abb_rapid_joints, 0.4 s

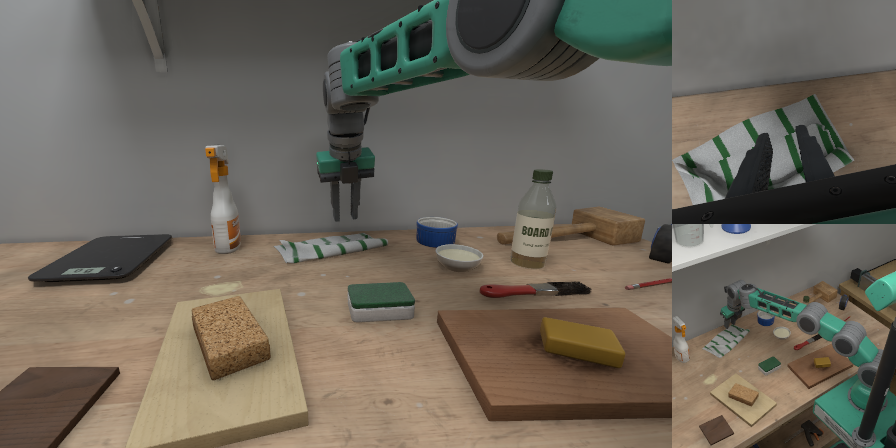R joints -20 56 12 33 17 61 -2, 765 198 950, 32 -4 -95, 9 -99 7, 29. Torso joints 530. Camera 47 280 1150, 95 -8 -30, -9 -100 -1
MoveAbsJ [-20.4,55.8,11.9,33.1,17.5,61.2,-2.1], vmax, fine, tool0;
g_MoveTo 28.9;
Set_torso [530.0];

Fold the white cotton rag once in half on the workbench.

MoveAbsJ [-18.9,60.3,8.8,29.9,26.4,63.1,6.3], vmax, fine, tool0;
g_MoveTo 32.6;
